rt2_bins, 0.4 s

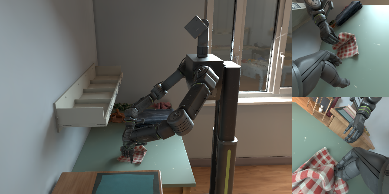R 488 54 82, -1 0 -100, 18 98 0, 0, tips 12 25 104, 16 38 104, 3 37 105, -10 38 102, -23 40 92. L 480 224 93, 0 0 -100, -26 97 0, 50, tips 13 -8 105, 17 -71 105, 3 -71 105, -10 -71 102, -23 -72 92. Base. Camera 371 1495 867, 1 -95 -31, -100 0 -2

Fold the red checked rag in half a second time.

0 129 138 116 128 128 128 255 128 128 128 128 128 128 128 128 128 128 128 128 128 128 128 128 128 128 128 128 128 98 128 128 128 128 128 128 128 128 128 128 128 128 128 128 128 128 128 128
